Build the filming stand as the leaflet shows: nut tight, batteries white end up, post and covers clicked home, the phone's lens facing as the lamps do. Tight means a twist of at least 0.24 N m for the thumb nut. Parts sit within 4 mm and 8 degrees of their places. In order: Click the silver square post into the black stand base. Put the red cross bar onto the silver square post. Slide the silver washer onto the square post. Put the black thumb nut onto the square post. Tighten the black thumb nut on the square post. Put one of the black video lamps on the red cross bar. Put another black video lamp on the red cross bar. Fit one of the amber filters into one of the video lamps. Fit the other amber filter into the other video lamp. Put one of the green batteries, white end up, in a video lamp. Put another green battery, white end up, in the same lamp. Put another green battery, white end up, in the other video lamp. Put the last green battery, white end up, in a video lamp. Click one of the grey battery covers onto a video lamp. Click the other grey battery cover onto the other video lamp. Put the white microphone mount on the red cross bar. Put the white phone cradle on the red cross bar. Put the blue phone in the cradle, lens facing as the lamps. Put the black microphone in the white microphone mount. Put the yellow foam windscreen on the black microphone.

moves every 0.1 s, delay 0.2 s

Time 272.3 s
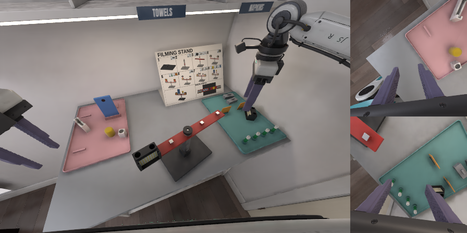C548 R577581339508600497540500592081e615526283 L414579281500600501512499599045e365533230 E497548

R528514521500495499500
R527515520501495499500
R526517518501496499500
R525517516500496499500
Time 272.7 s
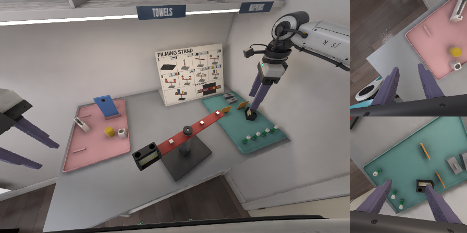C548 R590587348509600497532500595081e615527284 L414579281500600501512499599045e365533230 E497548

R522517515500496499500
R520517514501496499500
R519517511501496499500
R517518509
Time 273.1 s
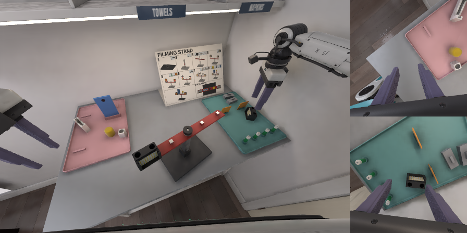C548 R601594355510599497527500596081e613530286 L414579281500600501512499599045e365533230 E497548

R514518507500498500500
R511519505500499500500
R508515504
hold
